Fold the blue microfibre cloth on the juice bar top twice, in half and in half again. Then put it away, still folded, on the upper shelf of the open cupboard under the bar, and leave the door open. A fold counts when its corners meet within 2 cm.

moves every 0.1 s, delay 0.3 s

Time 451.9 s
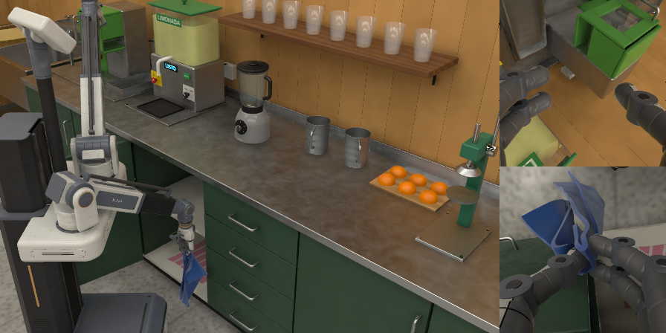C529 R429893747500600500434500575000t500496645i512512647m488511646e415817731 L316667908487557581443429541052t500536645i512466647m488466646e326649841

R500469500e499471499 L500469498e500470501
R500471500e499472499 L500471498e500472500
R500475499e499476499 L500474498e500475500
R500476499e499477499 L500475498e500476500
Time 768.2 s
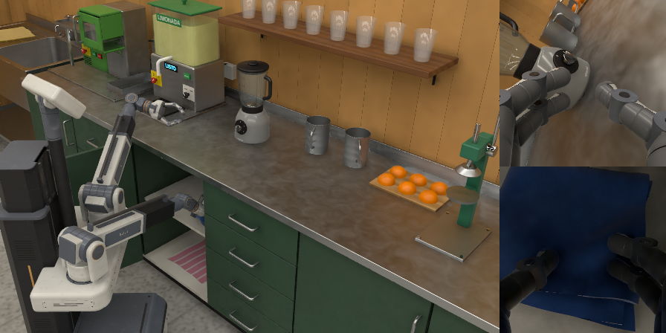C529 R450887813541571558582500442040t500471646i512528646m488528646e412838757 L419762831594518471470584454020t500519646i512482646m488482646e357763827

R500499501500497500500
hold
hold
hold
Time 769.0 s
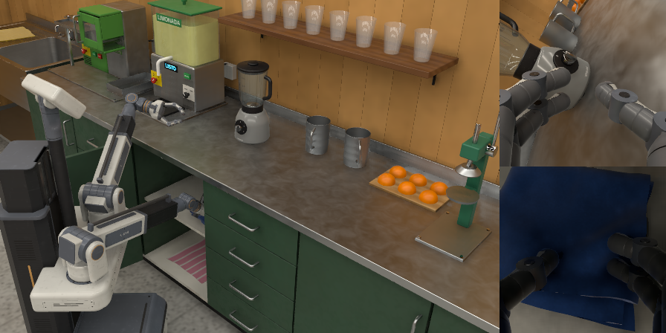C529 R450886814537571561586500448040t500471646i512528646m488528647e414837756 L419762831594518471470584454020t500519646i512482646m488482646e357763827

R500492499500501500500
hold
R499498500
hold
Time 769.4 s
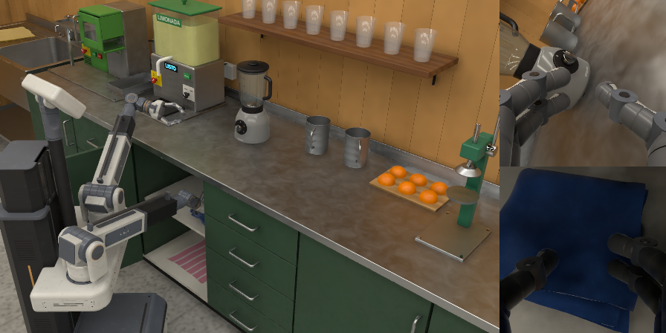C529 R450883814537571560585501447040t500471646i512528646m488528646e414834756 L419762831594518471470584454020t500519646i512482646m488482646e357763827

hold
hold
R499499499500502500500t500491500i500508500m500508500
R496499499500504500500t500483500i500516500m500517500
R493499499500507501500t500481500i500519500m500519500
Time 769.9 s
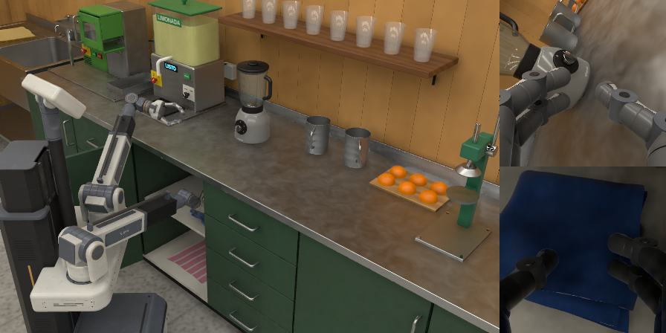C529 R450882814537571560585500447040t500471646i512528646m488528646e413834756 L419762831594518471470584454020t500519646i512482646m488482646e357763827

R490498498500510502500i500514500
R488498498500512503500
R488499498500513503500
R488499499500513502500
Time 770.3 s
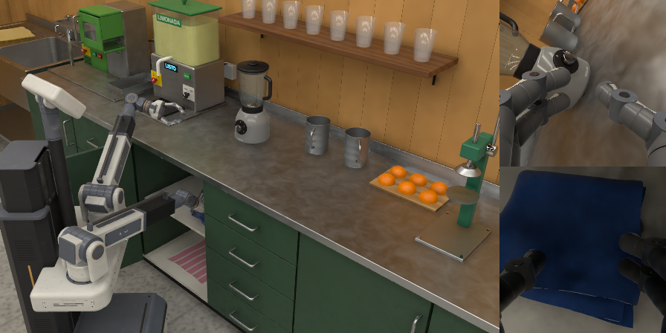C529 R448882814541571557581501441071t500455646i512543647m488543647e409833758 L419762831594518471470584454020t500519646i512482646m488482646e357763827

R489499499500512502500
R491499498500509502500
R494499498500506502500
hold
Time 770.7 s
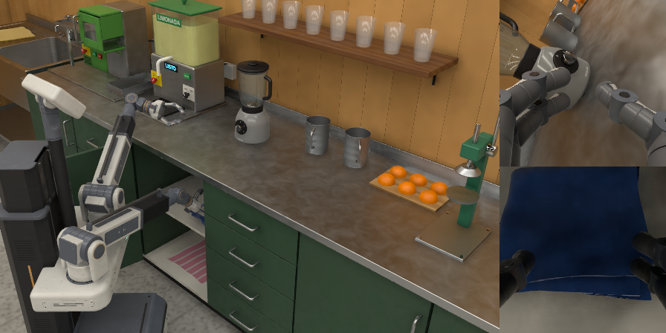C529 R444882813547573550570504428079t500451646i512548647m488548646e403833761 L419762831594518471470584454020t500519646i512482646m488482646e357763827

R499498500500501500500
hold
hold
R499501500496500502500
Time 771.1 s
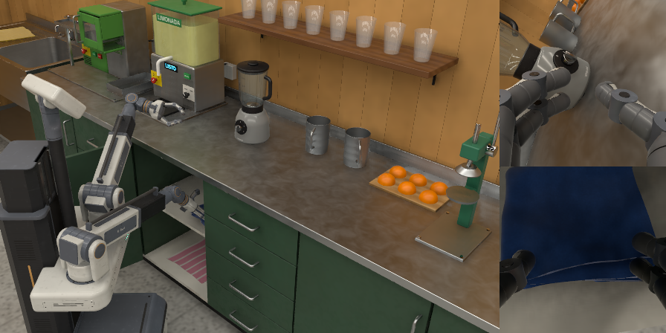C529 R441882813550574545562506422079t500451646i512548647m488548646e399832763 L419762831594518471470584454020t500519646i512482646m488482646e357763827

R499503500492501503500
R498503501491501504500
R498502500492501504500
R499503500
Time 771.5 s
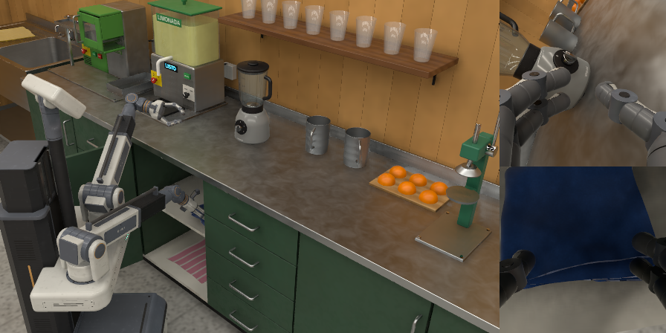C529 R441883813549576542562503422079t500451646i512548647m488548646e400831765 L419762831594518471470584454020t500519646i512482646m488482646e357763827

R500506500498500501500
R500507499
R500505499
R500503499
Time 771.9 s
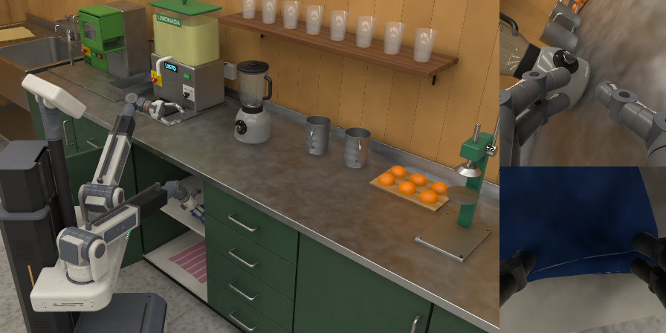C529 R440885813546582534561499421079t500451646i512548647m488548646e401831769 L419762830594518471470584454020t500519646i512482646m488482646e357763827

R500502500
R500502500
hold
hold
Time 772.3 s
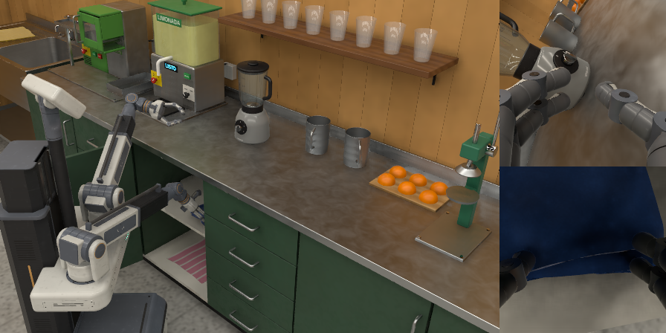C529 R440888813546582534561498421079t500451646i512548647m488548646e401833770 L419762830594518471470584454020t500519646i512482646m488482646e357763827

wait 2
R500500499502500501500
R500500499504500502500
Rt500499499
hold
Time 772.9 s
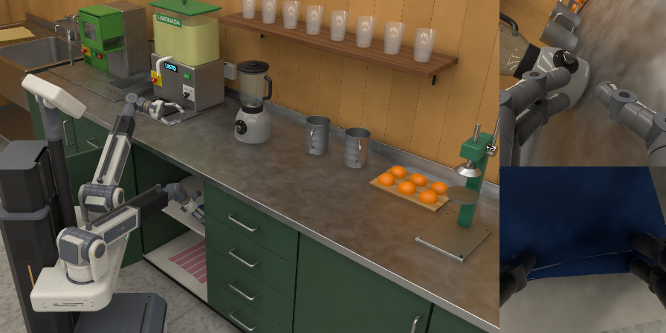C529 R440888813546582534561499421079t500451646i512548647m488548646e401833769 L419762831594518471470584454020t500519646i512482646m488482646e357763827

hold
Rm500500501
Rt500496501i500504500m500504501
Rt500492501i500508500m500510501
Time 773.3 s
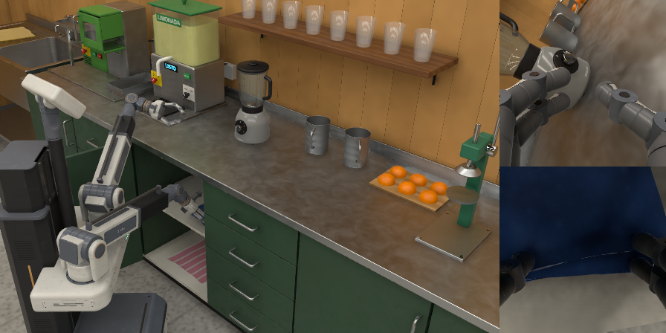C529 R440888813545582536561502421080t500451645i512548647m488548646e402834768 L419762831594518471470584454020t500519646i512482646m488482646e357763827

Rm500511500
Rt500494500m500511499
Rt500496500
Rt500497499m500506499
Rm500504499
hold
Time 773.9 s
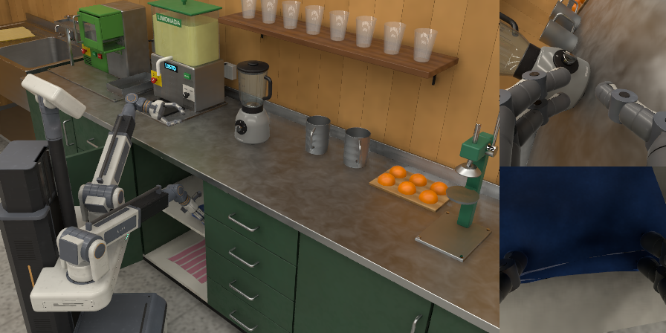C529 R440888813545582536561502421096t500443646i512555647m488557647e402833768 L419762831594518471470584454020t500519646i512482646m488482646e357763827

Rm500502499
Rm500501500
Rm500500499
Rt500501500m500499500
Rm500499500
Rm500498500
R500495499
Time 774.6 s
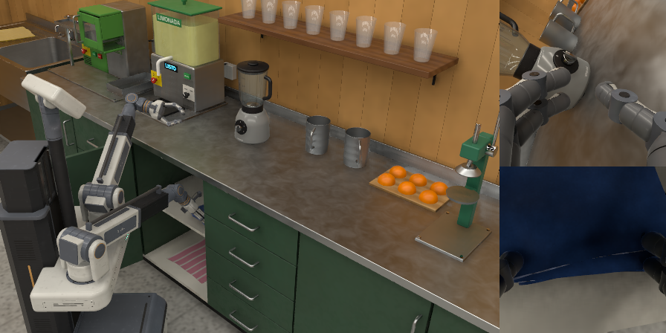C529 R440889813544582536561502421098t500442645i512555647m488559646e402834768 L419762831594518471470584454020t500519646i512482646m488482646e357763827

R500491499m500498501
R500488499m500498501
R500487500
R500490500m500499500
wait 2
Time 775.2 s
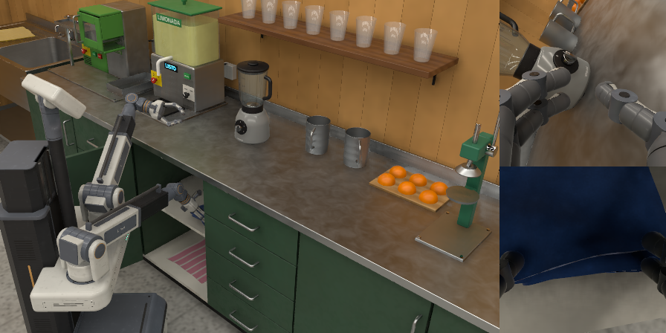C529 R440885813544582536561502421097t500442645i512555647m488557647e402830768 L419762830594518471470584454020t500519646i512482646m488482646e357763827

hold
R505498496501498501500t500509501i500492500m500492500
R511497492501497501500t500513501i500488500m500488500
R514496490501496501500i500488500m500488500
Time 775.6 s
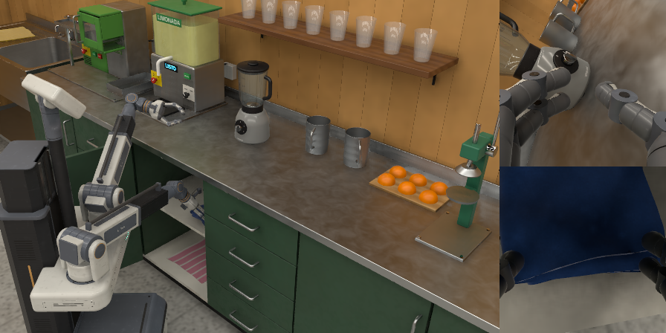C529 R440884813544582536561502421096t500442645i512555647m488556647e402829768 L419762830594518471470584454020t500519646i512482646m488482646e357763827

R513496491501496501500t500507500i500488500m500488500
R513496491501496501500t500504500i500488500m500488500
R513496490501496501500t500504500i500488500m500488500
R513496490501496501500t500506500i500488500m500488500
